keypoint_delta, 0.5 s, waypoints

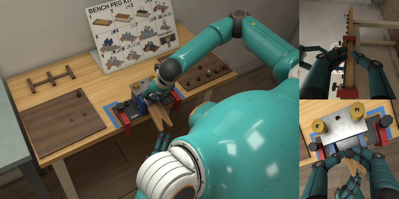R 40 835 737, -18 93 33, 95 9 28, 16, tips 0 -18 145, 12 15 146, -12 15 146. L 89 940 622, 31 0 95, 0 100 1, 6, tips 0 12 145, 12 -11 147, -12 -11 147. Base. Camera 934, 2 75 66, 100 -3 0

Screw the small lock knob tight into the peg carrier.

R500505500512501507483498498t500512496i500490496m500491497 L500500500500505500500496500t500500500i500500500m500500500 B500500500
